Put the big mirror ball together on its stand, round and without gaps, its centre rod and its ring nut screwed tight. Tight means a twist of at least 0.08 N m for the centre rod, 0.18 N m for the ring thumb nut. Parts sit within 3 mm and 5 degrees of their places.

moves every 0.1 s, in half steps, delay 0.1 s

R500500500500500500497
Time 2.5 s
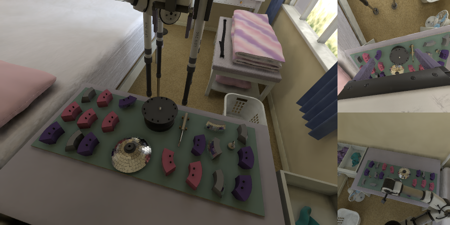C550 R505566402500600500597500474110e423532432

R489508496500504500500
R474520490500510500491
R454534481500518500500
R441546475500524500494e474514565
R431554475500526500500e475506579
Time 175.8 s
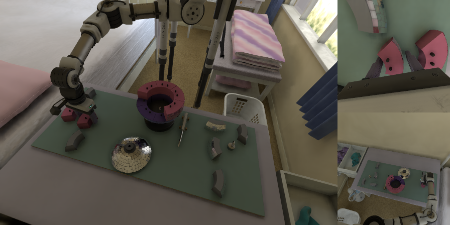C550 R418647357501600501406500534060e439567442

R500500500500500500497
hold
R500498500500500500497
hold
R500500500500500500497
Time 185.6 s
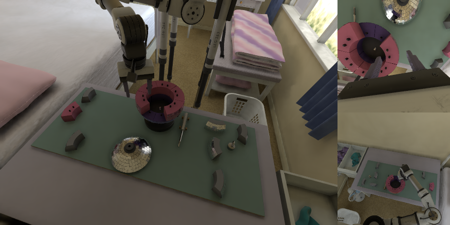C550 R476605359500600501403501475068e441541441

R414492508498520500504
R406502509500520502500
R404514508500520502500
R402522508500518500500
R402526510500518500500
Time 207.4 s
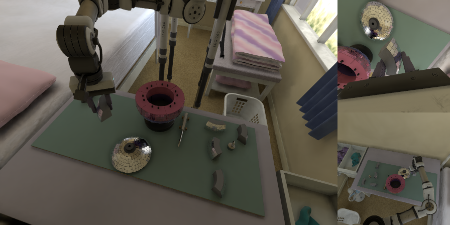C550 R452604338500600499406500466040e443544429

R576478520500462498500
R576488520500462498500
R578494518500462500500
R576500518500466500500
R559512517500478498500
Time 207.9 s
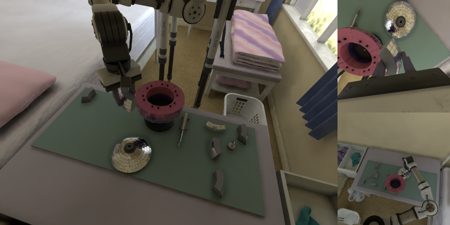C550 R471599343501600500422500437040e444541430

R537522514502490498500
R521522515
R515516516
R513510516
R512508514
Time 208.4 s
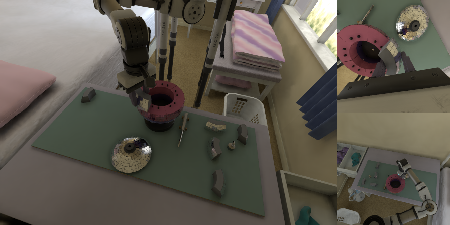C550 R481602347501600500429501429040e443543430

R512506512
R510504511
R507504507
R505504505
R500506502
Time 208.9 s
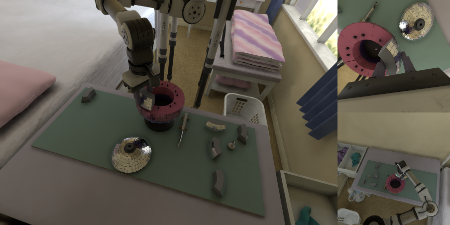C550 R484604350501600500429501429040e443543431

R500506498
R500506498
R502506498
R500504500
hold
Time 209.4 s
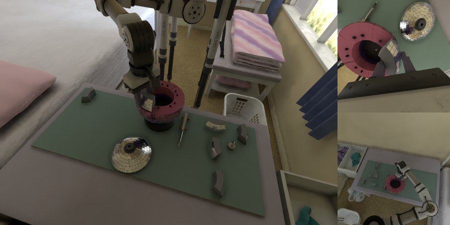C550 R484605350501600500429501429040e443544431

hold
hold
R502500500
R504500501498500502500
R505502503
R503504504
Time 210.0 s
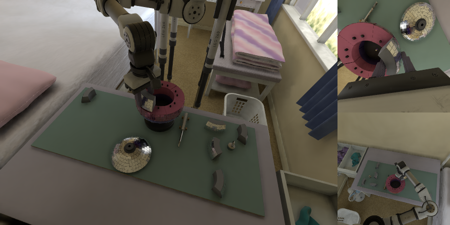C550 R484606350500600500429500429040e443544431

R500504502
R500504500
R500504500
R498504502
R498504502
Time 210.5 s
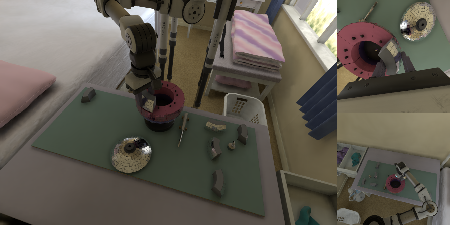C550 R484607350500600500429500429040e443544431

R500506500
R502506498
R502506500
R500504500
R500504502
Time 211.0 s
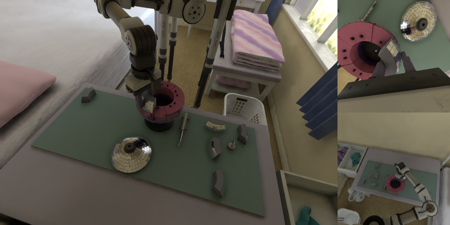C550 R485608351500600500429500429040e443545431

R500504500
R500504500
hold
R500502500
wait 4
R500504500500500500528
hold
hold
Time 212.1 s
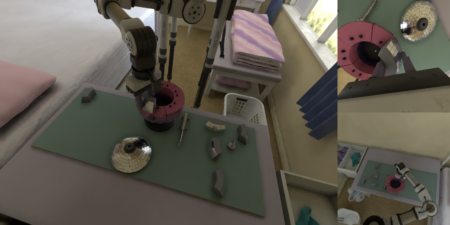C550 R485609351500600499429500429040e443545431

hold
hold
R500498500
R500494500
R500486500
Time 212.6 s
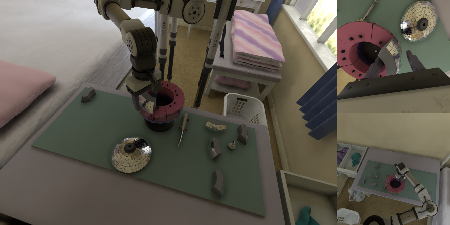C550 R485609351500600500429500429068e443545431

R498478500
R498470500
R498466500
R500460500
R500462500
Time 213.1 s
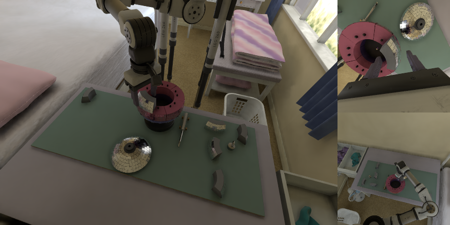C550 R484603351500600499429500429068e443542431

R502464500
R500474500
R500486500
R500496500
hold
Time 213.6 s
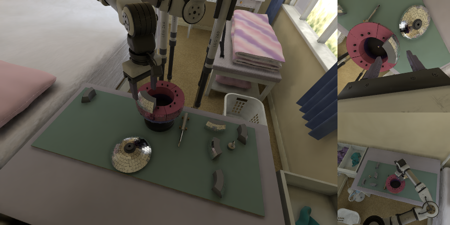C550 R484596351500600500429500429068e444539432

hold
R478498514500508500500
R452496528500518500505
R428494540500528500500
R416494546502534500504
R411498549502538500500
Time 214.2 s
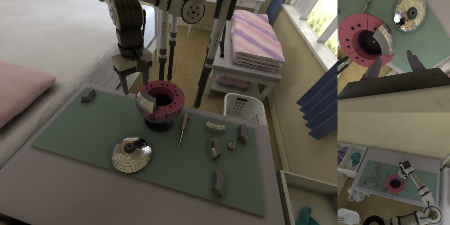C550 R474595356500600499420500440068e442538439

R411504551502538500500
R415518550500536500500
R419530548500532500500
R420542546500530500500
R420546546500528500500
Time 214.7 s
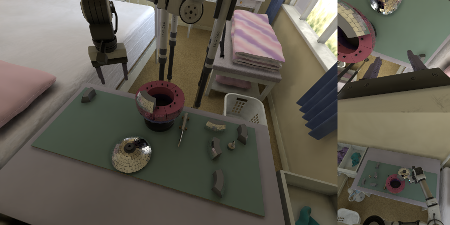C550 R453599369501600500406501467072e440539457

R420548546500528500500
R420548546500530500500
R420546544500530500500e501530540
R420546544500530502500
R420548546500528502500
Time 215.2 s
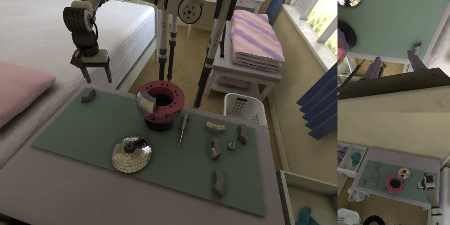C550 R433611380501600500400501492072e440546469

R418550546500528502500
R418550544500530500500
R421550539500530500500
R427556538500526500500
R437560535500522502500
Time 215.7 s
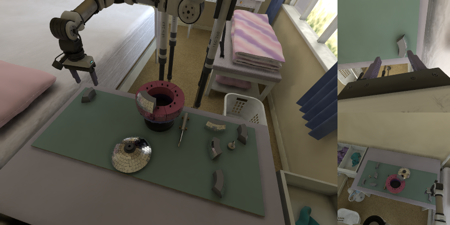C550 R412624391501600500402501518072e440553476

R463556522500514502500
R487546508
R500536502
R502528500
R500526500
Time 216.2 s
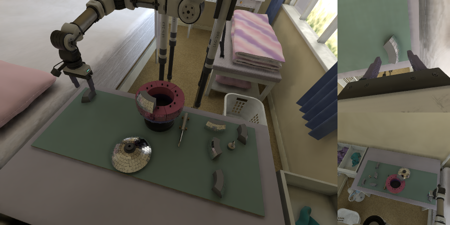C550 R406636395500600500403501526072e440559477

R500528500
R500530500
R500528500500500500497
R500528500
R500526500
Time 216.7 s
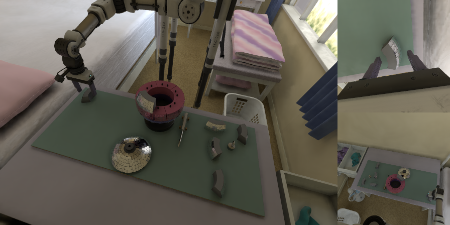C550 R406643395500600500403500526072e440563476

R500522498
R500518498500500500497
R500514498
R500510500500500500497
hold
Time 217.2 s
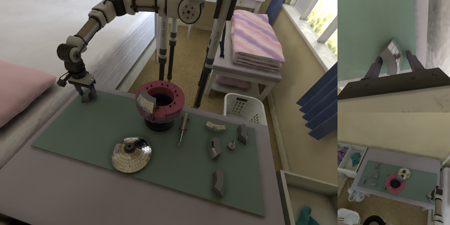C550 R406648395500600500403500525063e440565475

R498502500500500500497
R498500500
R500500500500500500497
hold
R500500500500500500497
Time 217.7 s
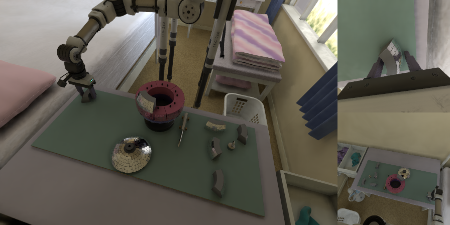C550 R406648395500600500403500525057e440566475

hold
R500500500500500500497
hold
R500498500500500500497
hold
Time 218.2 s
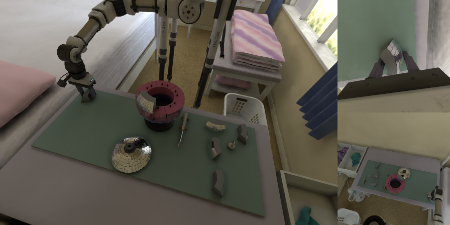C550 R406648395500600500403500525048e440566475

R500500500500500500497
hold
R500500500500500500497
R500500500
R500500500500500500497
